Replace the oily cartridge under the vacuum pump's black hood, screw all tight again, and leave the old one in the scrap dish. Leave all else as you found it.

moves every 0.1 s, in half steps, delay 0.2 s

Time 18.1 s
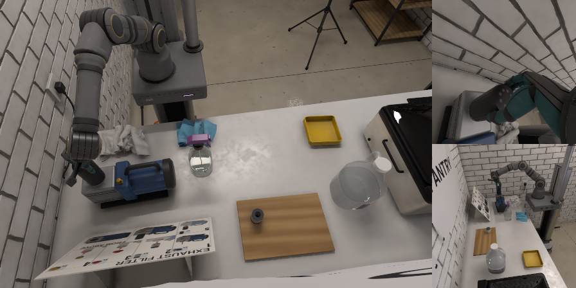C559 R398670336501600501412501548053t513506605i518571606m503571605e426603399

R500498500500374500500t502522497i499485498
R500498500500370500500
R501496498500370500500
R501496498499374497500e479468571
R501496498499380497500
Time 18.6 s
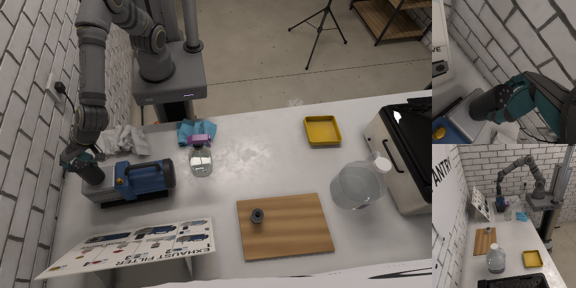C559 R397670334500600502406501465051t513507605i517570605m503570605e427591414

R498496499498390499500
R498496499498402499500
R498498499498410499500e396528537
R498498499499414497500
R498498499499410497500
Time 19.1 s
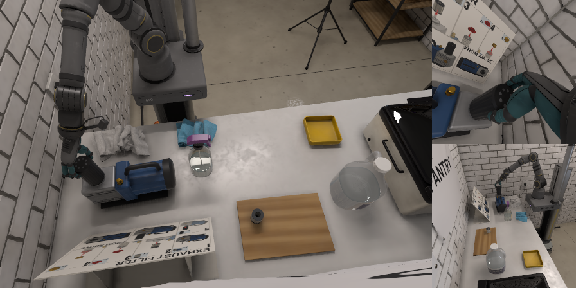C559 R398670333498600502468502405051t513507605i517571605m503570605e419587426

R498498499499404497500
R497498501499392497500
R499500502499382497500
R499500502499374497500
R500500500501372498500
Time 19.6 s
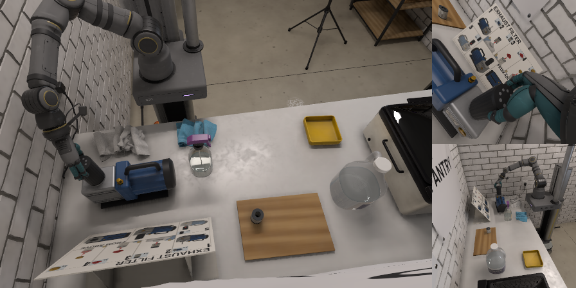C559 R399670332497600500542502409051t513507605i517571605m503570605e391604432

R500500500501396498500t500511500i500492500m500496500
R500500500501438498500t500499500i500499500m500499500
Ri500501500m500501500
Rt500499500i500501500m500502500
R500500500502526501500t499498500i500502500m500502500e490492524
